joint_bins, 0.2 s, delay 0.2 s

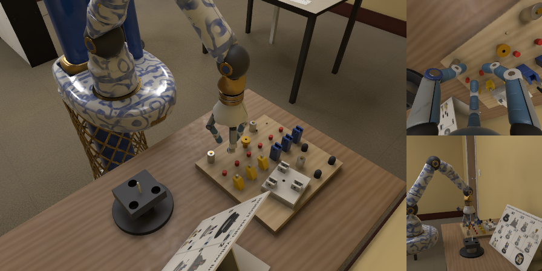R joints -12 27 4 112 -3 41 -9, 471 108 91, 0 -1 -100, 89 45 0, 34, tips 0 -25 146, 22 13 147, -22 13 147. Torso joints 571. Base. Camera 873 -322 704, -54 45 -71, 66 75 -2

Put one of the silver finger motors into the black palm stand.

135 119 128 138 129 127 120 62 128 128 128 128 128 128 128 128 128 128 128 128 128
